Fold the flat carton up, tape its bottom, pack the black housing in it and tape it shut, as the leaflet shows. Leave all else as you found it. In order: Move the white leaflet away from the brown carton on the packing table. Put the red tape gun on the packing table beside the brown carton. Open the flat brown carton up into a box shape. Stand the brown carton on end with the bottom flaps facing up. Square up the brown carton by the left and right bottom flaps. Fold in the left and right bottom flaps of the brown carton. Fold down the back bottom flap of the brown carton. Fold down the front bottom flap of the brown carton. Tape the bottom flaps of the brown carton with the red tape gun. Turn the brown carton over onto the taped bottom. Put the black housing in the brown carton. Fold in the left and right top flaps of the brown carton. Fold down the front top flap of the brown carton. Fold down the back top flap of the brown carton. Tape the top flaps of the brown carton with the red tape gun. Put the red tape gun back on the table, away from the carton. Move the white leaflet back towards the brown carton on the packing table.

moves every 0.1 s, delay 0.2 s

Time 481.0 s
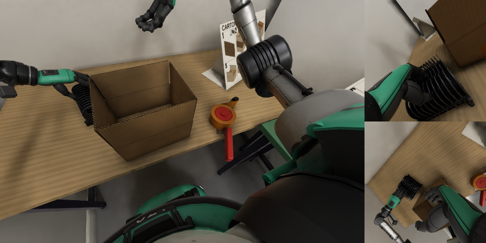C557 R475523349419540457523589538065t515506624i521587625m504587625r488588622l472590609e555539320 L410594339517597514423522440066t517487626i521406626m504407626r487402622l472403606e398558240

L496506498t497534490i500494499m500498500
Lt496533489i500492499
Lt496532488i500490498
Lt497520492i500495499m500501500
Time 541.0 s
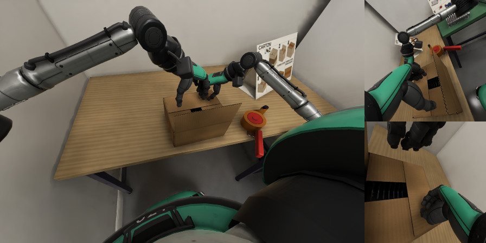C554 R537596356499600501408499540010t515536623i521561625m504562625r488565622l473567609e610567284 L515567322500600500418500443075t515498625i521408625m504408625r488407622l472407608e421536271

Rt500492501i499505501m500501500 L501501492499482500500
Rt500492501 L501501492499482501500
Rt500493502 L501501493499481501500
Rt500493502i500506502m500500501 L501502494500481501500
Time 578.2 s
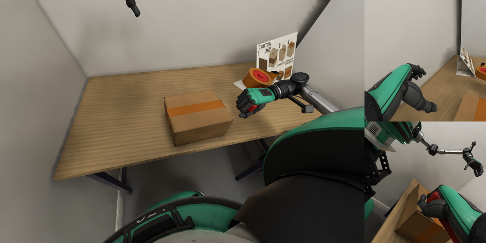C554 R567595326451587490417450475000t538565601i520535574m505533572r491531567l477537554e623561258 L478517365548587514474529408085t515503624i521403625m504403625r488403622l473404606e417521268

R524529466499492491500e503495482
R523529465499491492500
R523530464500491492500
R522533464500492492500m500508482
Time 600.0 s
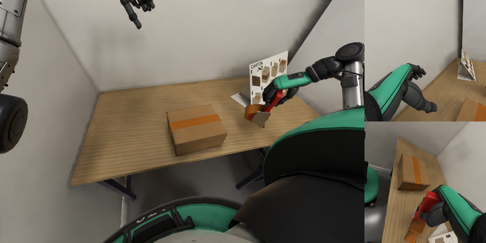C551 R600584346501600501405501533015t515530624i521560626m503561626r487561621l473555609e613575272 L476519371548586514475529408085t515503624i521403625m504403625r488403622l473404606e430534275

B498460570
B498458574
B499458574
B499460570
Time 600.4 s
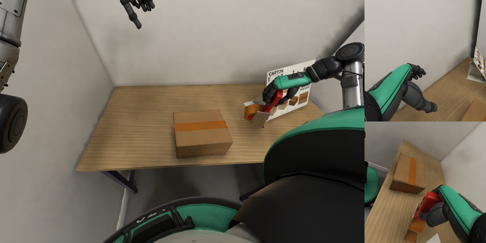C551 R600585346500600501405500533015t515530624i521560626m504561626r487561621l473555609e612575273 L476519370548587514474529408085t515503624i521403625m504403625r488403622l473404606e429534274

B499465563
B498471552
B498479538
B499487522
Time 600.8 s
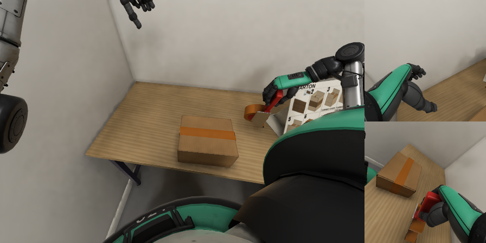C551 R599585346500600500405500532015t515530624i521560626m504561626r487561621l473555609e611575271 L476519370548587514474529408085t515503624i521403625m504403625r488403622l473404606e428534274

hold
hold
hold
hold
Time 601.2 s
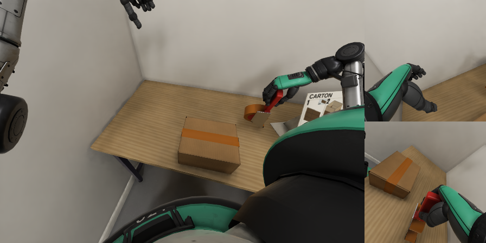C551 R600585346501600500405500532015t515530624i521560626m504561626r487561621l473555609e611575269 L476519370548587514474529408085t515503624i521403625m504403625r488403622l473404606e428534275

hold
hold
hold
hold
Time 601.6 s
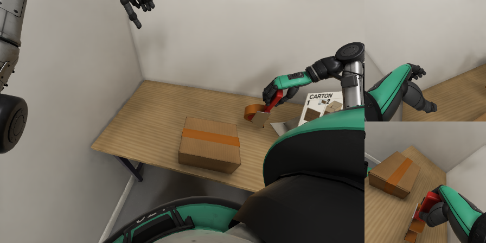C551 R600585346501600501405500532015t515530624i521560626m504561626r487561621l473555609e611575269 L476519370548587514474529408085t515503624i521403625m504403625r488403622l473404606e428534276

R504498515501508500500e507489502
R509498531501516500500e511482508
R511497539501519500500
R510497539501520500500
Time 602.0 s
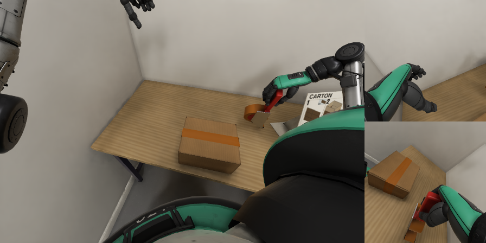C551 R601585350500600500408500539015t515530624i521560626m504561626r487561621l473555609e614572271 L476519371548586514474529408085t515503624i521403625m504403625r488403622l473404606e429534276

R510497539501520499500
R510498539501520499500
R510497539502520499500e497489520
R510497539502520500500
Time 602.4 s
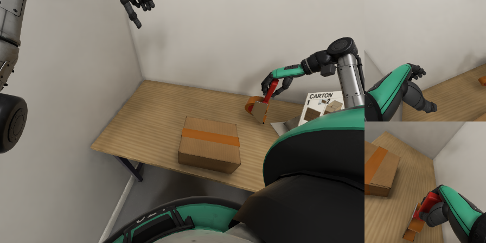C551 R605585368501600499425501566015t515530624i521560626m504561626r487561621l473555609e615565278 L476519370548587514474529408085t515503624i521403625m504403625r488403622l473404606e428534275

R510498539502520500500
R512500539502520499500
R514501538501520499500m501484491
R515502536501520499500
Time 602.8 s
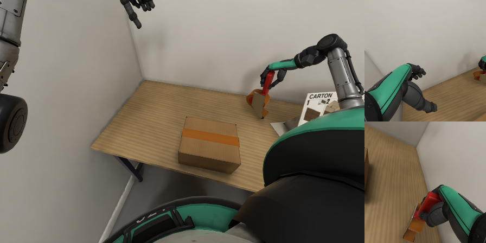C551 R609585382500600500443500582015t515530624i521560626m504561626r487561621l473555609e613560287 L476519370548587514474529408085t515503624i521403625m504403625r488403622l473404606e428534276

R515504536502520499500
R515505537502520499500
R515506537502520499500
R512506534501518499500
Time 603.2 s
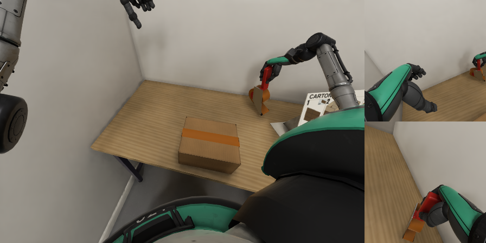C551 R616588399500600499471501596015t515530624i521560626m504561626r487561621l473555609e607555297 L476519370548587514474529408085t515503624i521403625m504403625r488403622l473404606e428534276

R496509524501512499500
R479511513
R472514505
R473514503
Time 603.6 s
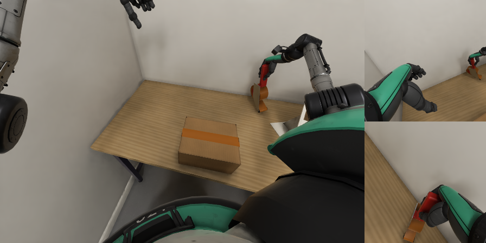C551 R616592409500600499488501599015t515530624i521560626m504561626r487560621l473555609e599554305 L476519370548587514474529408085t515503624i521403625m504403625r488403622l473404606e428534275

R467522504
R460530505
R462538504
R471543502
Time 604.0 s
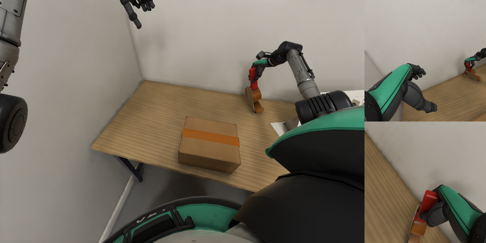C551 R603599411501600500489500599015t515530624i521560626m504560625r487560621l473555609e596560305 L476519371548586514474529408085t515503624i521403625m504403625r488403622l473404606e429534276

R480545499
R485546498
R490549497t503541480i499471486m501486493
R494550497
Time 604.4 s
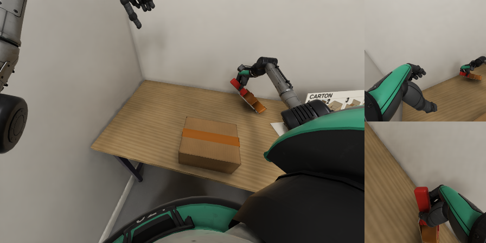C551 R591619411501600499489501599015t515530624i521562627m504560624r488559621l473555609e592567304 L476519370548587514474529408085t515503624i521403625m504403625r488403622l473404606e429534276

R499545498
R502536499
R503526499i500470486r500499500l500499500
R503518498
